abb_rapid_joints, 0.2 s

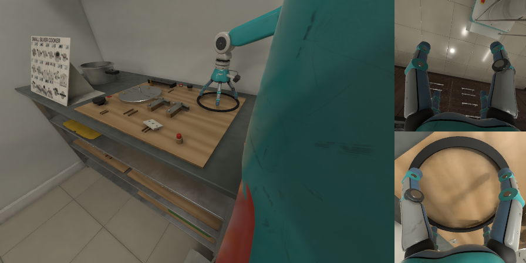R joints 4 82 -22 81 84 -68 -26, 333 -644 41, 3 -1 -100, 94 35 3, 126, tips 0 -83 117, 83 0 117, 0 82 118, -83 0 117. L joints 62 82 -70 139 -97 79 -48, 300 298 160, 0 0 -100, -50 -87 0, 126, tips 0 73 123, 73 0 123, 0 -73 123, -73 0 123. Torso joints 509. Base. Head -60 38. Camera 119 -75 296, 39 -68 -62, -87 -50 0
T_ROB_R: MoveAbsJ [3.6,82.0,-21.8,81.2,84.3,-68.4,-25.6], vmax, fine, tool0;
T_ROB_R: g_MoveTo 126.1;
T_ROB_R: Set_thumb [0.0,-82.9,117.1];
T_ROB_R: Set_index [82.9,0.0,117.3];
T_ROB_R: Set_middle [0.0,82.5,117.6];
T_ROB_R: Set_ring [-82.7,0.0,117.4];
T_ROB_L: MoveAbsJ [62.0,81.7,-69.7,139.4,-97.0,79.0,-47.8], vmax, fine, tool0;
T_ROB_L: g_MoveTo 126.1;
T_ROB_L: Set_thumb [0.0,72.7,123.1];
T_ROB_L: Set_index [72.8,0.0,123.1];
T_ROB_L: Set_middle [0.0,-72.8,123.1];
T_ROB_L: Set_ring [-72.8,0.0,123.1];
Set_torso [509.4];
Set_base [0.0,0.0,0.0];
Set_head [-59.9,38.0];

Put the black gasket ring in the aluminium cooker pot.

T_ROB_R: MoveAbsJ [3.6,81.8,-21.9,80.6,84.4,-68.3,-28.1], vmax, fine, tool0;
T_ROB_R: Set_thumb [0.0,-82.6,117.2];
T_ROB_R: Set_index [83.0,0.0,117.6];
T_ROB_R: Set_middle [0.0,82.9,117.6];
T_ROB_R: Set_ring [-83.0,0.0,117.2];
Set_base [-0.2,0.0,0.0];
Set_head [-59.8,38.0];
